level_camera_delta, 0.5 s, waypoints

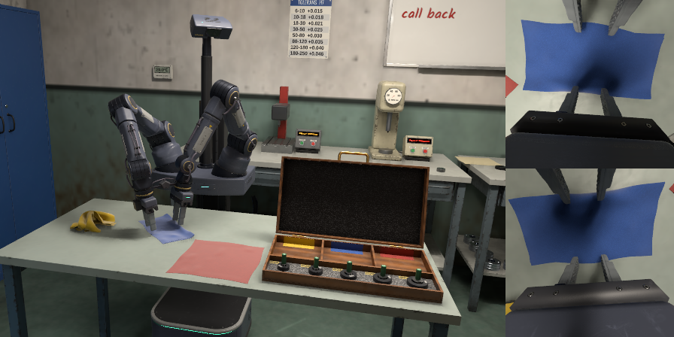R -368 608 1496, 13 99 9, 56 0 -83, 42. L -275 607 1559, -13 99 -8, -56 0 83, 42. Base. Camera 636, 1 24 97, 100 -3 0

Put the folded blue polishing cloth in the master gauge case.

R500514499500500500499 L500515500500500500500 B500500500
